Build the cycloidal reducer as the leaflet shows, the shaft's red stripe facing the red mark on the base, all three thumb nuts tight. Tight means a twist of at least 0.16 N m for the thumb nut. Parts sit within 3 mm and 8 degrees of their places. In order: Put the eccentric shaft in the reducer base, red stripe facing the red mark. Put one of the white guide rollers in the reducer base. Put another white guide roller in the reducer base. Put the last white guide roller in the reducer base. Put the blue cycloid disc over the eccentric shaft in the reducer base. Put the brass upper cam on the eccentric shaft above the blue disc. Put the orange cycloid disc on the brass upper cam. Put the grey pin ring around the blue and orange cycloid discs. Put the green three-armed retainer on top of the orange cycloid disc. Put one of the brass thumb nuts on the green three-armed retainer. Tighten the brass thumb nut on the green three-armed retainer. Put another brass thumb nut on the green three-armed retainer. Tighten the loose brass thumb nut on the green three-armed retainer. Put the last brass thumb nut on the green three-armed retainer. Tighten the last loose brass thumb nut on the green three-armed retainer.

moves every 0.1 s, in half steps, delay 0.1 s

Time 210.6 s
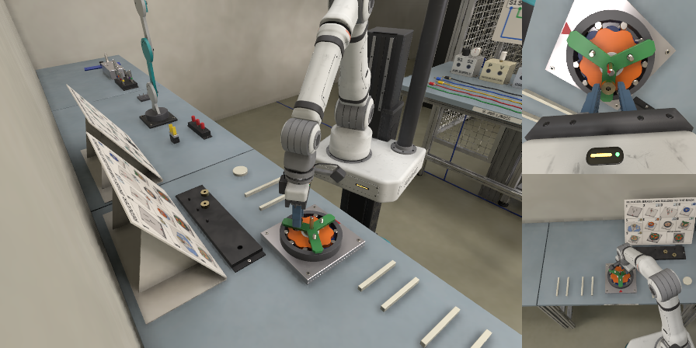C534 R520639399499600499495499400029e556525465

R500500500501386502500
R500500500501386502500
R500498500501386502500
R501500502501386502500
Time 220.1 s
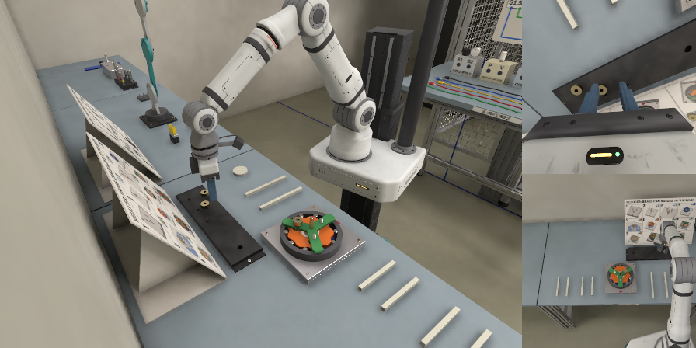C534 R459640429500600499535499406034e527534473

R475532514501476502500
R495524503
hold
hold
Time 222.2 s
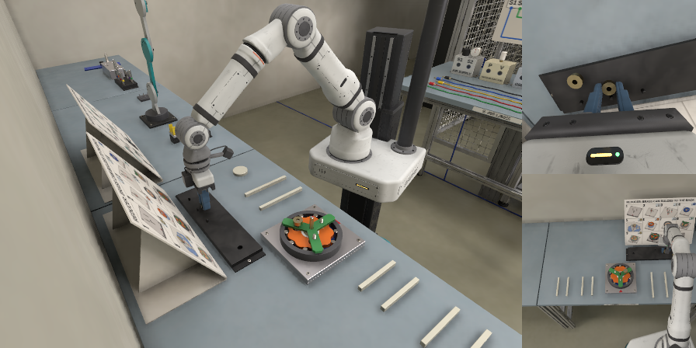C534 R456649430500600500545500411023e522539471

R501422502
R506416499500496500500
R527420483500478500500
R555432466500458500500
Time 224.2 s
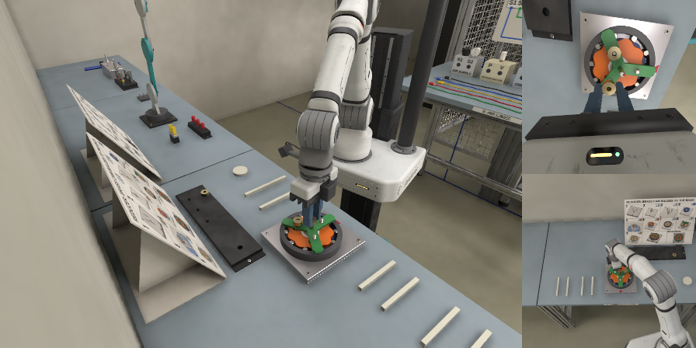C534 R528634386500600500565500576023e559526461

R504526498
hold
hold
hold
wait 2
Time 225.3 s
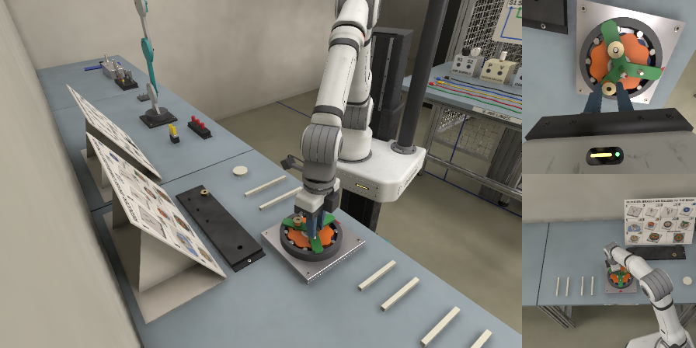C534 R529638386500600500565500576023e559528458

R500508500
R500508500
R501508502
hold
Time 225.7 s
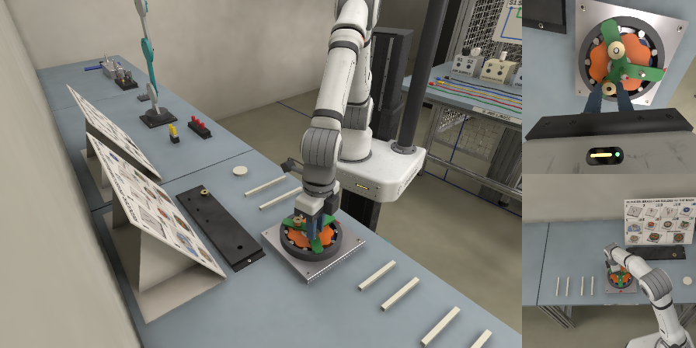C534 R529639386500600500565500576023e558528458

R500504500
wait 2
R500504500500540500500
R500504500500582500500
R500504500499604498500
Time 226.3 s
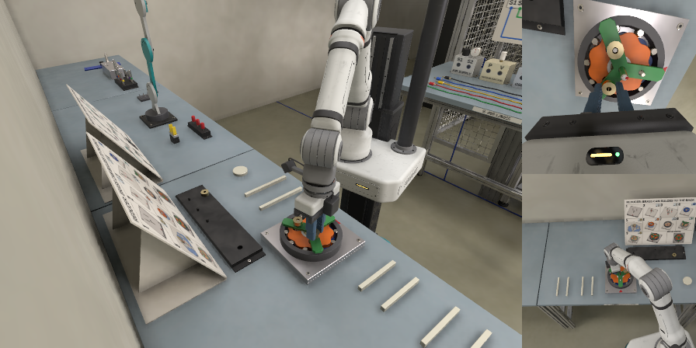C534 R529639386500600500578500563023e558528458

R501504502499606498500
R501502502499606498500
R501502502500606500500
R501502502500606500500
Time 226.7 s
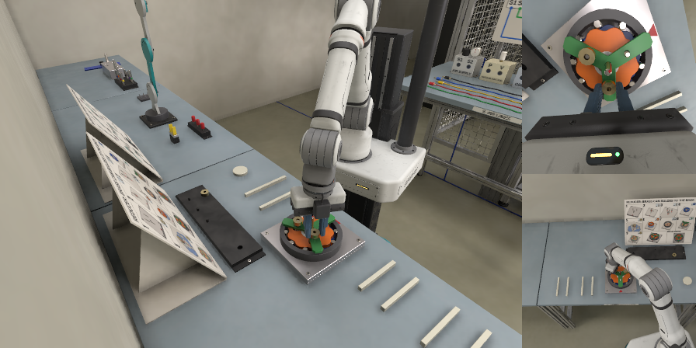C534 R528640386499600500599500484023e558528458

R501502502499604498500
R503502501499604498500
R503502501499606498500
R503502501499606498500
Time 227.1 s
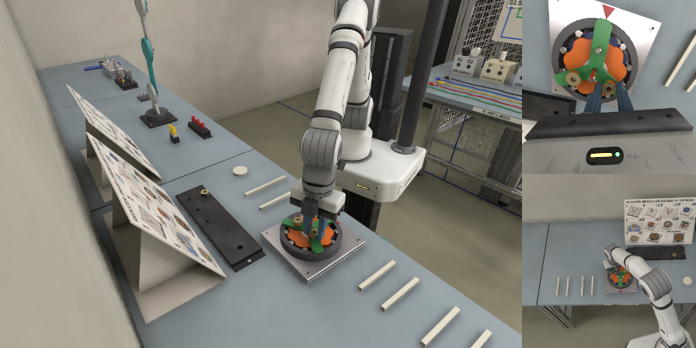C534 R528640386499600500569500427023e558528458

R503500501499606498500
R503500501499604498500
R503500501499604498500
R502500499499604498500
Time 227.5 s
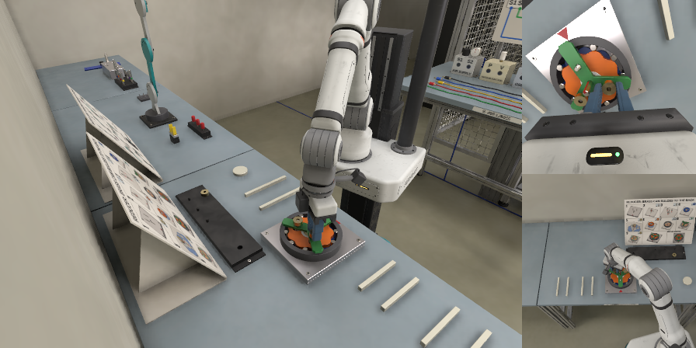C534 R528640387499600500501500400023e558528458

R502500499499606498500
R502500499497606499500
R504498498497606499500
R502498499497604499500
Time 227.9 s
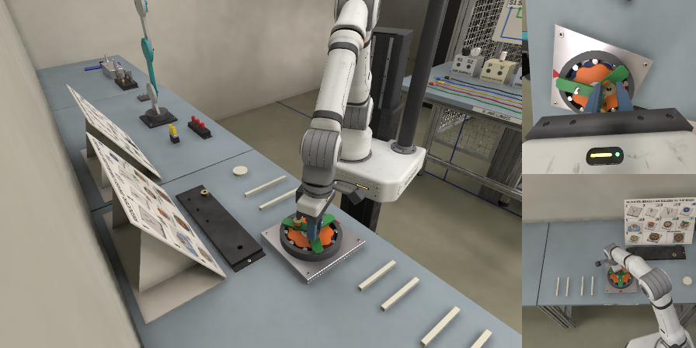C534 R528640387499600501432500426023e558528458

R502498499497604499500
R502498499497606499500
R501498497498598501514
R501498497500562500506
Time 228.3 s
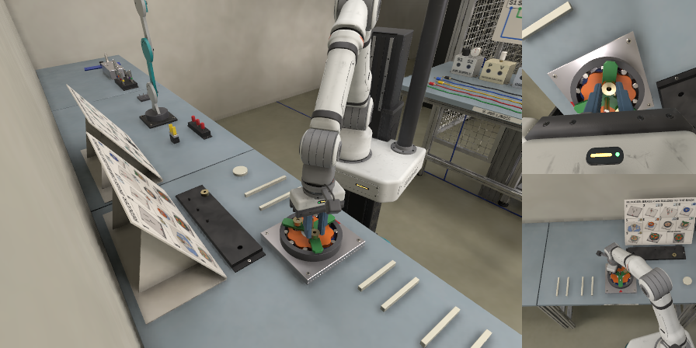C534 R528640387500600500400500492023e558528458

R502498499500524500500
hold
hold
hold
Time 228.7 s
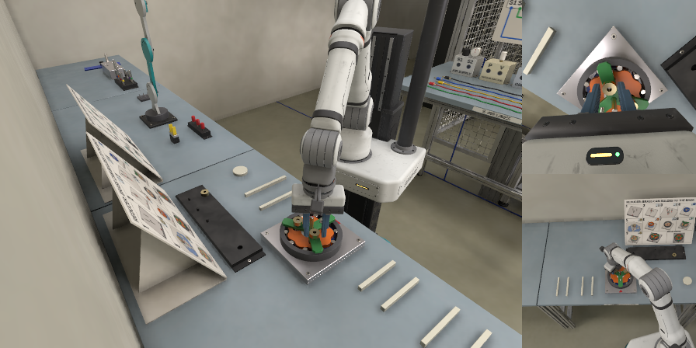C534 R529639386500600500401500511029e558528458

hold
R500500500500456500500
R500500500500410500500
R500500500500388500500
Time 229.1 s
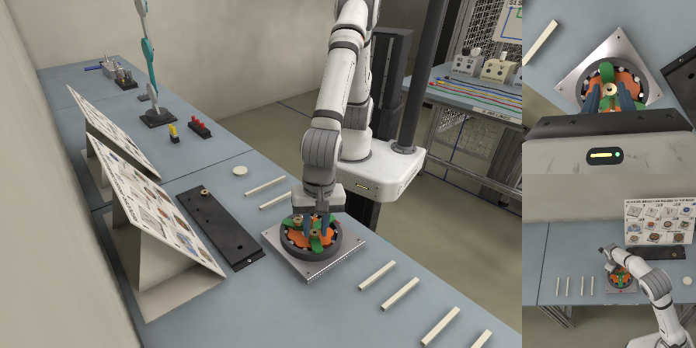C534 R529639386500600500402500480029e558528458

R498500501500386500500
R500500500500386500500
R500500500500386500500
R500500500501386502500
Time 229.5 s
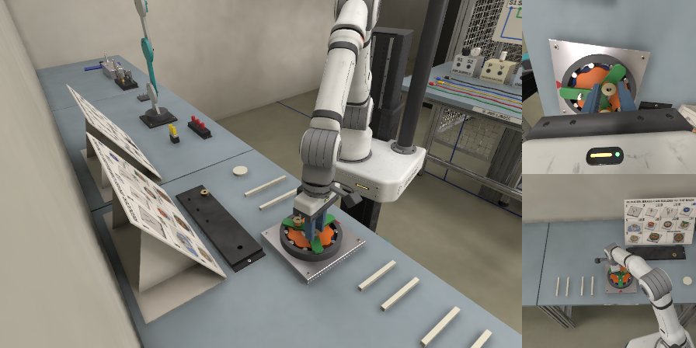C534 R529640386500600500456500410029e558528458

R500500500501386502500
R501500502500386500500
R501500502500386500500
R498500501500386500500
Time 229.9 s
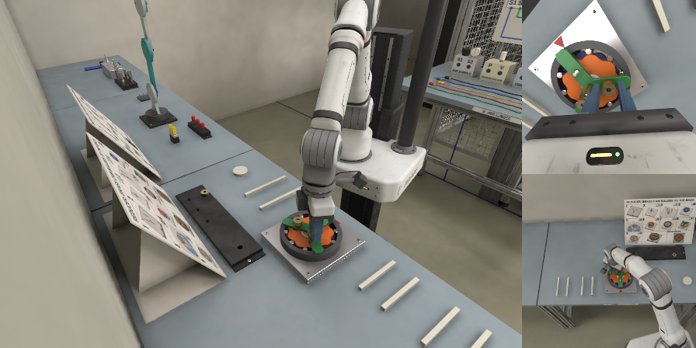C534 R529640387500600500526500403029e558528458

R500498500501386502500
R500500500501386502500
R500500500500386500500
R500500500500386500500
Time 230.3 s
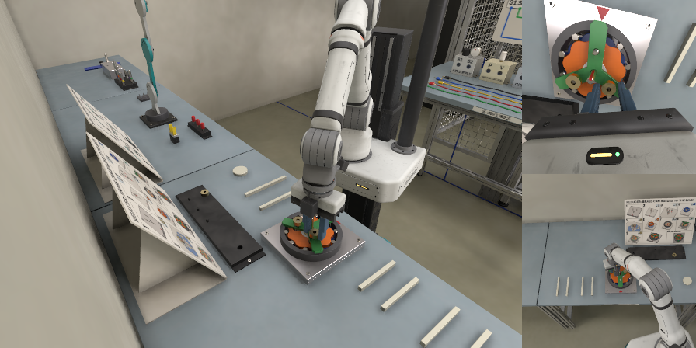C534 R528640386500600500592500462029e558528458

R500500500500386500500
R500500500501386502500
R500500500501386502500
R500500500501386502500
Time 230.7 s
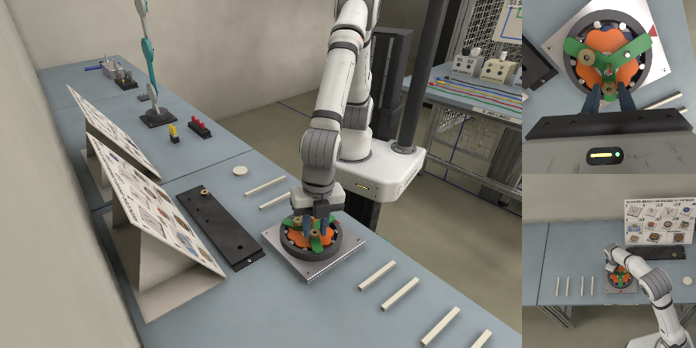C534 R528640386500600500591500541029e558528458

R501498502500386500500
R500498500500386500500
R500500500500386500500
R500500500501386502500
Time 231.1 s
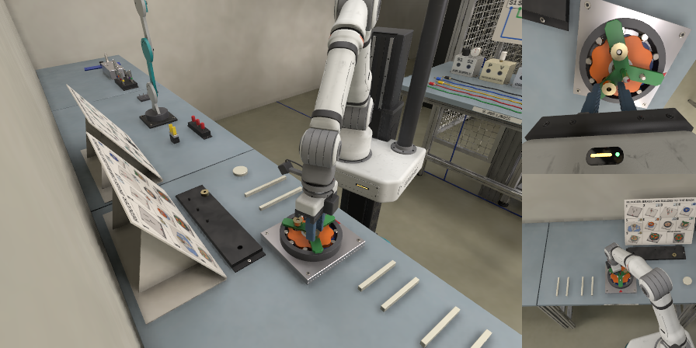C534 R528640386500600500542500591029e558528458

R500500500501386502500
R500500500500386500500
R500500500500386500500
R500500500500386500500
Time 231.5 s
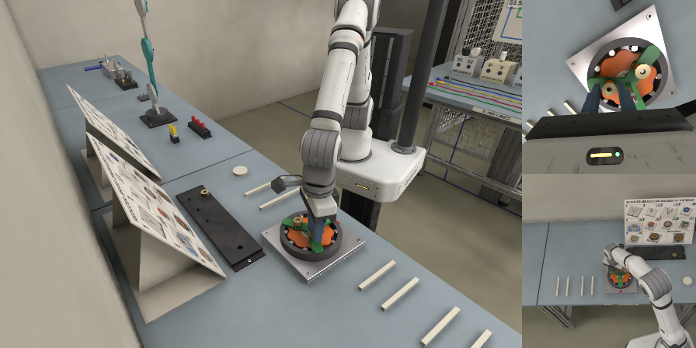C534 R528640386500600500462500593029e558528458

R501500502500394500500
R500500500500432500500
R498498501498472501500
R500498500
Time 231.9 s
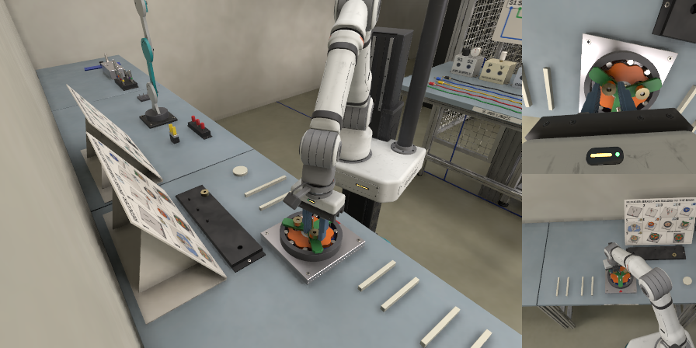C534 R528640386500600500422500562029e558528458

R501500502500500500484
hold
R500500500
hold
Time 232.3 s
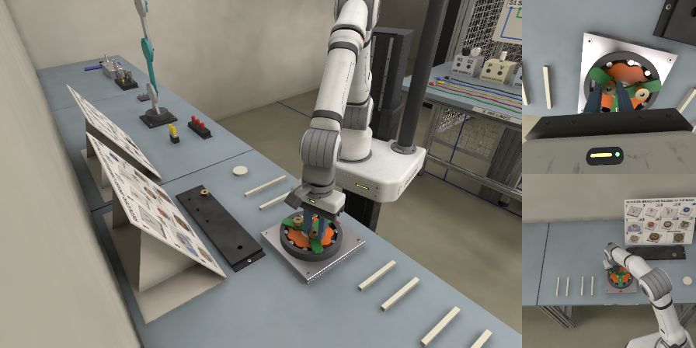C534 R529640387500600500422500562023e558528458

R500500500500508500500
R500500500500546500500
R500500500500588500500
R500500500500610500500
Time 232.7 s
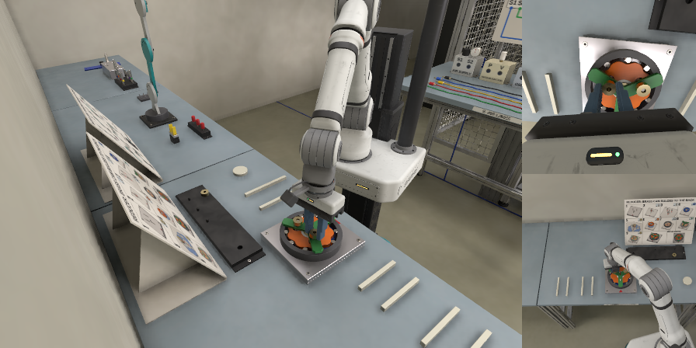C534 R529640387500600500445500583023e558528458

R500500500500614500500
R500500500499614498500
R498500501499614498500
R498500501499614498500
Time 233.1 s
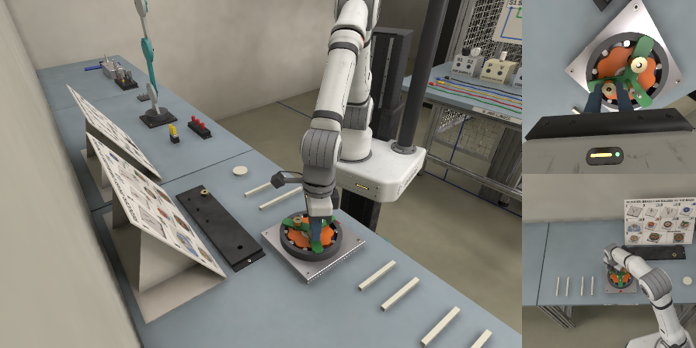C534 R529640386500600500532500595023e558528458

R498500501500614500500
R498500501500614500500
R498498501500614500500
R498498501500614500500
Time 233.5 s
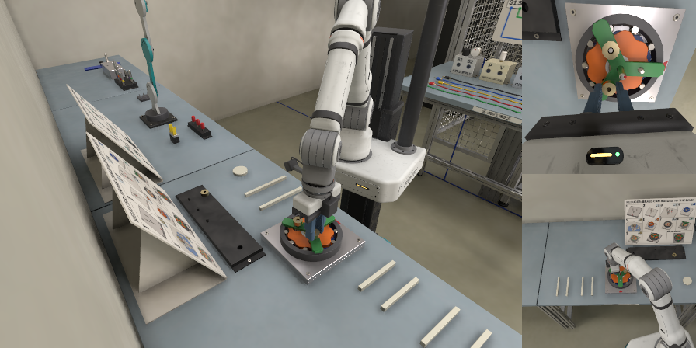C534 R528640386500600500586500550023e558528458

R500498500500614500500
R500498500500614500500
R500498500500614500500
R500498500499614498500
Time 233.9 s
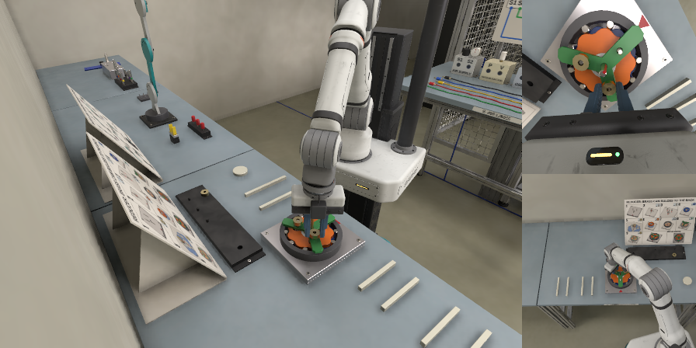C534 R528640386500600500596500471023e558528458

R500498500499614498500
R500498500500614500500
R500498500498614501500
R500498500497616499500
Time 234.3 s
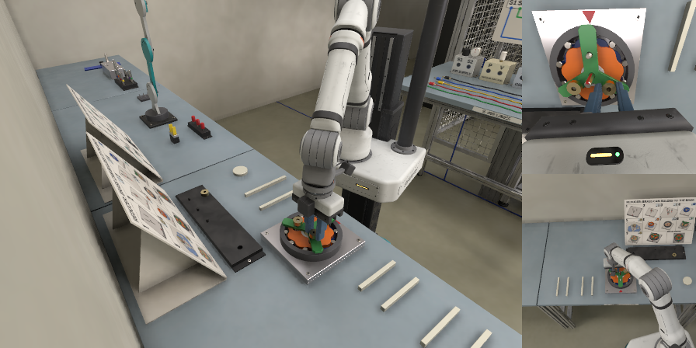C534 R528640386500600500545500411023e558528458

R500498500499614498500
R500498500499614498500
R500498500498614501500
R500498500498614501500
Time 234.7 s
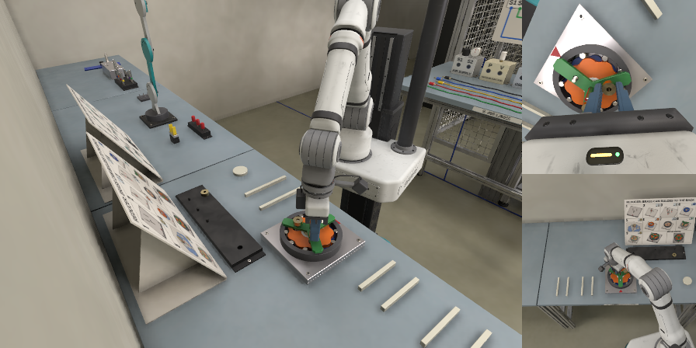C534 R528640387500600500456500410023e558528458

R500498500498614501500
R500498500497614499500
R500498500497614499500
R500498500500614500500
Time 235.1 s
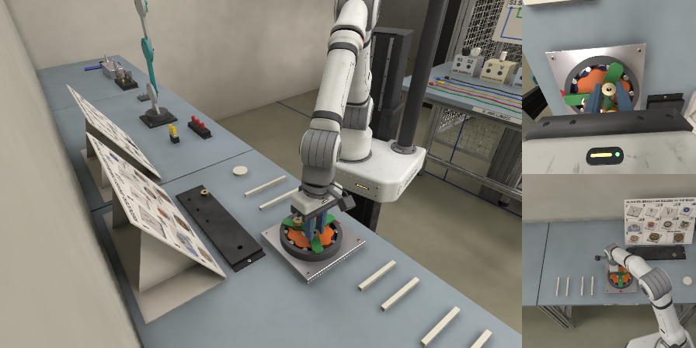C534 R528640387500600500408500461023e558528458

R500498500500608500515
R500498500500570500506
hold
R500500500500504500500
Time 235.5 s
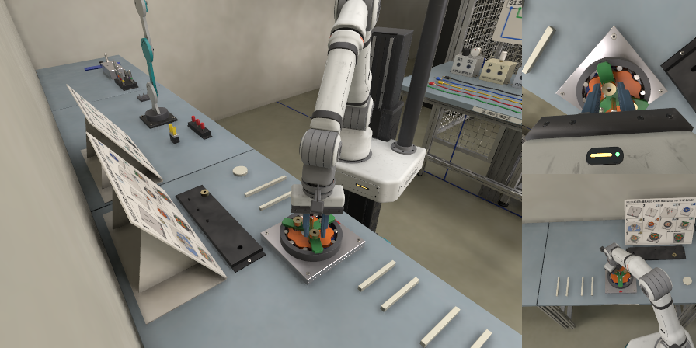C534 R528640386500600500401500512029e558528458

R500500500
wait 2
R500500500500454500500
R500500500500410500500
R500500500500388500500
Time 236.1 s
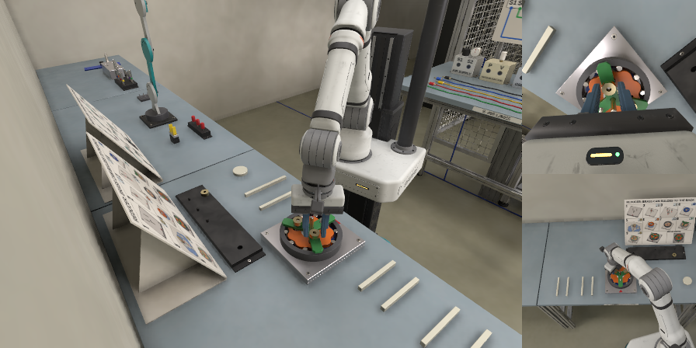C534 R528640386500600500400500491029e558528458

R501500502501386502500
R501500502501386502500
R500498500500386500500
R500498500500386500500
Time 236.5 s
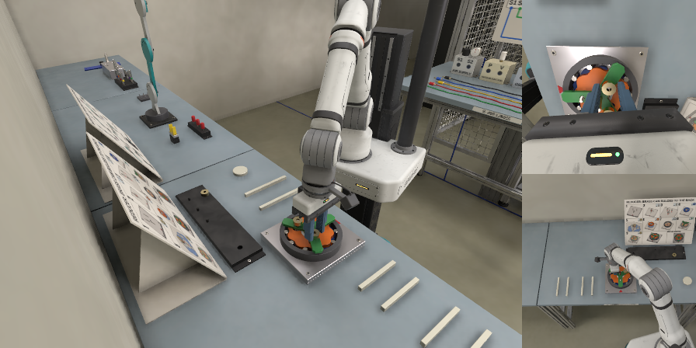C534 R529640387499600500438500421029e558528458

R500500500500386500500
R500500500500386500500
R500500500501386502500
R500500500501386502500
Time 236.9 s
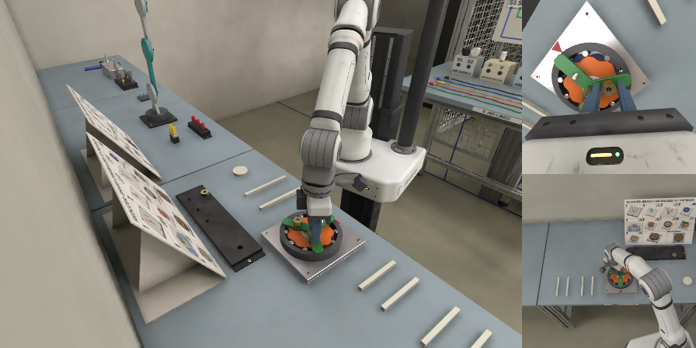C534 R528640386500600500515500401029e558528458

R503498501500386500500
R500498500500386500500
R498500501501386502500
R500500500501386502500
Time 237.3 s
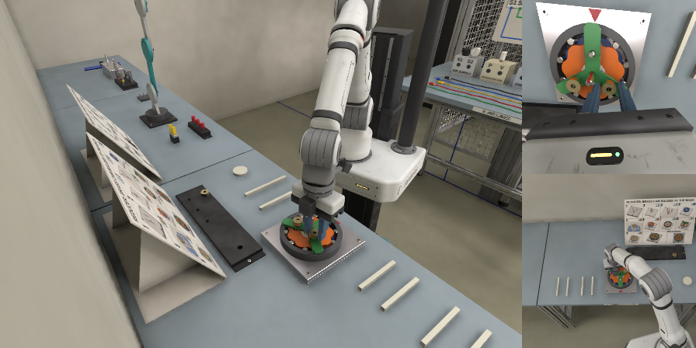C534 R528640387500600500588500452029e558528458

R500500500500386500500
R500498500500386500500
R500500500501386502500
R500500500501384502500
